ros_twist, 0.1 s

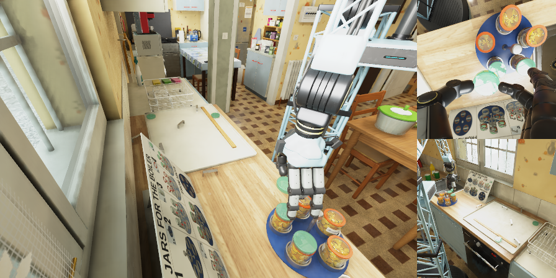R 675 -97 179, 0 0 -100, 87 49 0, 47, tips 0 -37 160, 30 95 176, 0 34 162, -30 95 176. Camera 1113 -154 589, -75 -34 -57, -43 90 2

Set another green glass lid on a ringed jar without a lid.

twist: {linear: {x: 0.103, y: 0.253, z: -0.004}, angular: {x: 0.00, y: 0.01, z: -0.11}}
gripper: {position: 0.032}
thumb: {thumb_x: 0.000, thumb_y: 0.000, thumb_z: 0.000}
index: {index_x: 0.000, index_y: 0.000, index_z: 0.000}
middle: {middle_x: 0.000, middle_y: 0.000, middle_z: 0.000}
ring: {ring_x: 0.000, ring_y: 0.000, ring_z: 0.000}
